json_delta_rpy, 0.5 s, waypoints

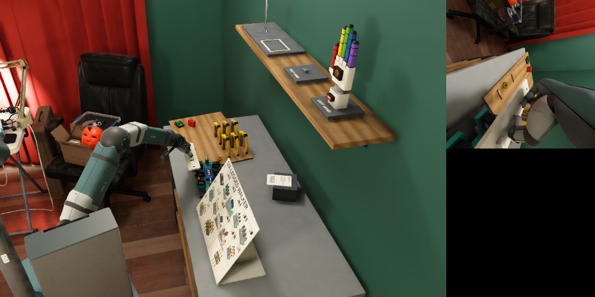R 455 -622 143, -20 -59 -78, 96 -26 -4, 11, tips 17 27 107, 18 63 108, 6 45 63. Base. Camera -948 6 1258, 71 -40 -58, -49 -87 0

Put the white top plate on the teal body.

{"arm": {"position": {"x": -82.9, "y": -49.9, "z": -3.5}, "rotation": {"roll": 0.6, "pitch": 1.1, "yaw": -6.9}, "grip": 0.00, "thumb": {"thumb_x": -0.4, "thumb_y": 5.3, "thumb_z": -3.8}, "index": {"index_x": 2.0, "index_y": -10.1, "index_z": -4.7}, "middle": {"middle_x": 0.0, "middle_y": 0.0, "middle_z": -0.1}}}
